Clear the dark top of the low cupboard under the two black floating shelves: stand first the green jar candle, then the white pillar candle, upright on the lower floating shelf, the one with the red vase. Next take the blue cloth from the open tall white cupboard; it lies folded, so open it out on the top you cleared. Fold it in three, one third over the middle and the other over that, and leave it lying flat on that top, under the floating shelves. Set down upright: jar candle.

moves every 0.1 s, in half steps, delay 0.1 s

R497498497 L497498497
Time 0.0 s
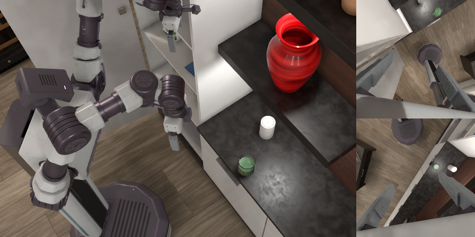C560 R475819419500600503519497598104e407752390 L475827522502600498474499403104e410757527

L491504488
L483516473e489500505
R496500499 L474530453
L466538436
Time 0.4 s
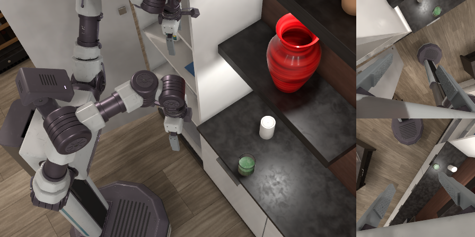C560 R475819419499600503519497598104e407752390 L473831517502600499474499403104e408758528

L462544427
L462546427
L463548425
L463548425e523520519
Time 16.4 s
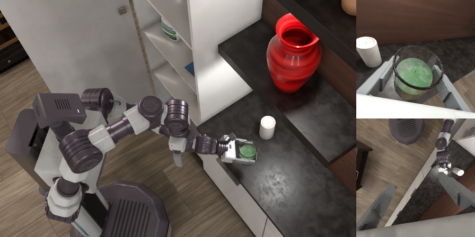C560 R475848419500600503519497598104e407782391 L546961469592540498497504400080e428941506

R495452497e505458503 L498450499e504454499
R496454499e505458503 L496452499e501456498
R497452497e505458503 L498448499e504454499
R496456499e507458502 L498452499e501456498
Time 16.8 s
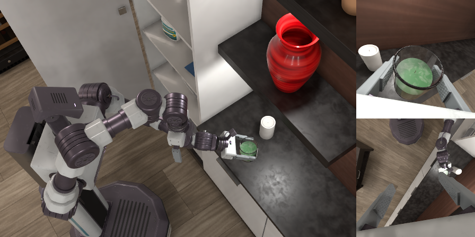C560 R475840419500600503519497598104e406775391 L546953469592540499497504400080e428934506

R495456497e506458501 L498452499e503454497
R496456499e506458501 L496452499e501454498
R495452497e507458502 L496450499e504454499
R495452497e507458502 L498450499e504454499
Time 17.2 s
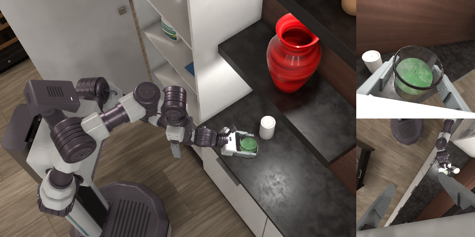C560 R475831419500600503519497598104e406766391 L546944469592540499497504400080e427925506

R496454499e507458502 L498450499e503454497
R498454499e505458503 L498450499e503454497
R497456497e507458502 L497452497e503456497
R495454497e506458501 L497452497e503454497
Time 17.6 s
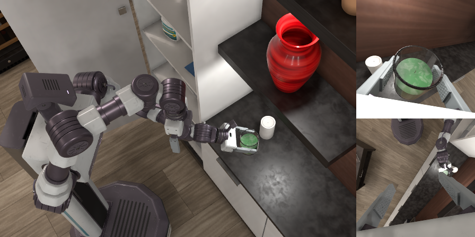C560 R475821419500600503519497598104e406755391 L546934469592540499497504400080e428914506

R495454497e506458501 L496450499e501454498
R495452497e505458503 L496448499e502454500
R495454497e507460502 L496452499e504456499
R496458499e507460502 L498456499e503456497
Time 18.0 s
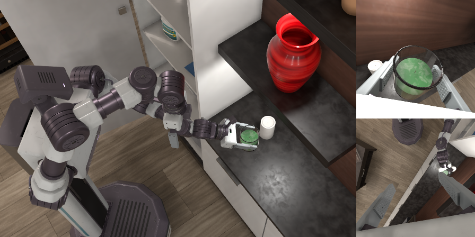C560 R475811419500600503519497598104e406746391 L546925469592540498497504400080e427905506

R496464499e510460498 L498460499e501456496
R495472497e510464498 L498468499e501462496
R495482497 L496478499
R497490497
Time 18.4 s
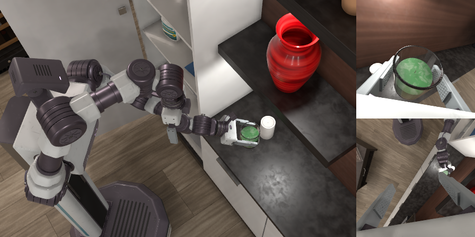C560 R475806419499600503519497598104e407740390 L546919469592540499497504400080e427898506

L498492499
hold
hold
hold
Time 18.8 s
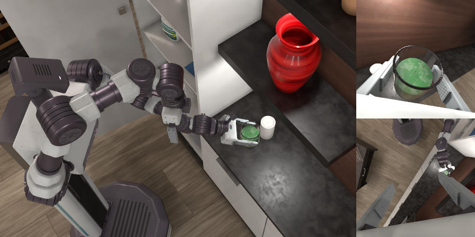C560 R475806419500600503519497598104e407739391 L546919469592540499497504400080e427898506

L498474492
L503450487
L510426481501500498500
L513416476
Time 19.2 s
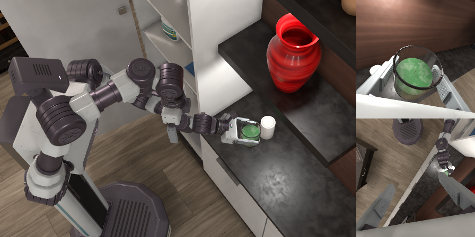C560 R475806419500600503519497598104e407739390 L547911467592540499497505400080e430897505

L512408474
L512408474e547474482
L512408474
L512408474
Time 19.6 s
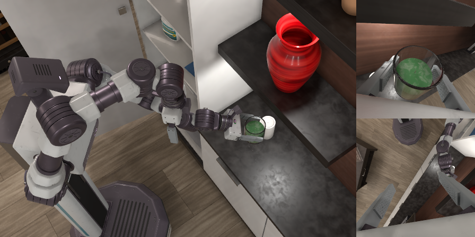C560 R475806419500600503519497598104e407738390 L551893462592539499497505400080e438892502

L513410476
L513408476
L515408476
L518408473502498500500
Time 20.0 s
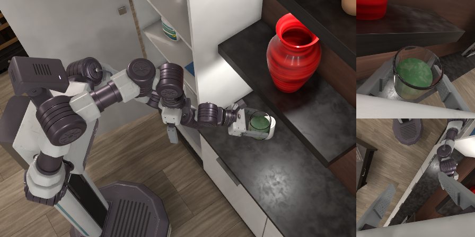C560 R475806419500600503519497598104e407738390 L553878458592539499496505400080e446888499

L522410472502496500500
L528412471502494500500
L532420470500494500500
L538424470500494498500
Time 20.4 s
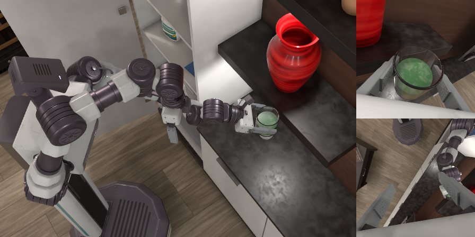C560 R475806419500600503519497598104e407738390 L560860452592540503500506400080e462873493

L546436477
L552448485
L546466493500500500500
L534480498
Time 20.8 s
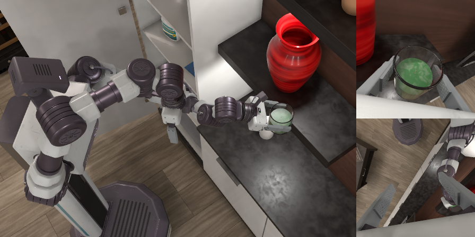C560 R475806419500600503519497598104e407738390 L569850449592539504502506400080e467867485

L516492500
L502494500
hold
hold
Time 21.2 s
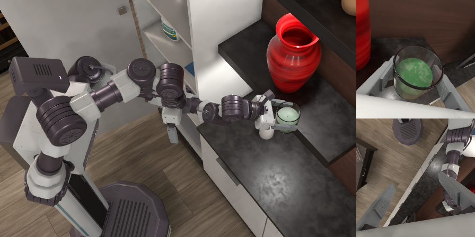C560 R475806419500600503519497598104e407738390 L573849449592540504502506400080e468866480

hold
hold
hold
L495494497
hold
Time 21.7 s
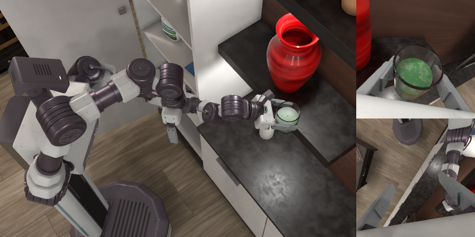C560 R475806419500600503519497598104e407738390 L573849449592540504502506400080e468866480

hold
L510498500
L532500503
L550504504
L561506506
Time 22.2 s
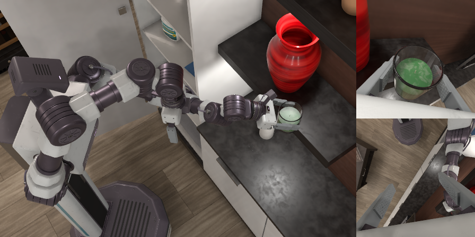C560 R475805419500600503519497598104e407738390 L576850449592539504502506400080e468865478

L565508507
L566508509
L564508509498500499500
L560506510
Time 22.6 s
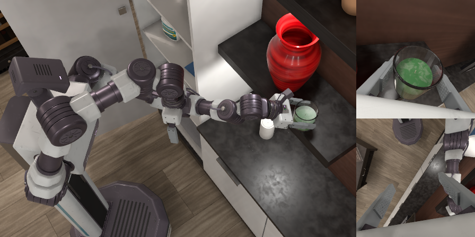C560 R475806419500600503519497598104e407738390 L592853451592539504502506400080e472856470

L545502506
L527500502
L510498498
hold
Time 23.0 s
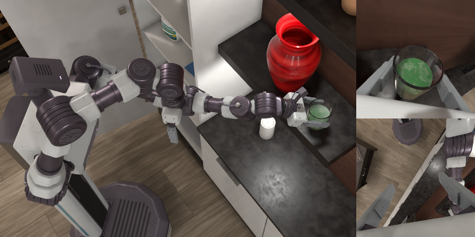C560 R475806419500600503519497598104e407738390 L602854453592539504502505400080e475848468

hold
hold
hold
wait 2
L494494499
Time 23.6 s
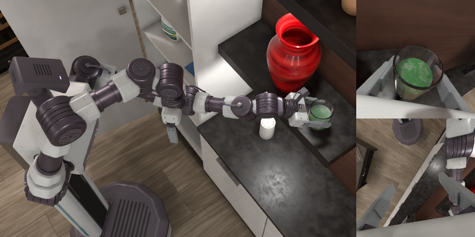C560 R475806419500600503519497598104e407738390 L602854452592539504502505400080e475848468

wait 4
L493498498
L493500498
L493504498
L494504499
